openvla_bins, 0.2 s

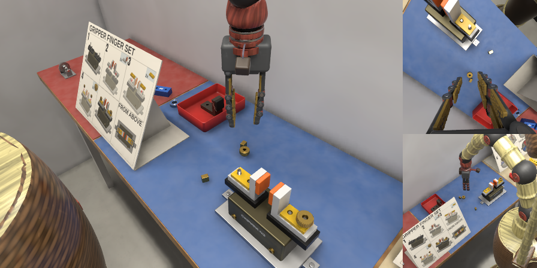R 99 -44 640, 8 75 65, -99 -3 16, 42. Camera 554, -9 -75 -66

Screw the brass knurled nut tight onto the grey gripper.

131 136 152 124 89 93 80
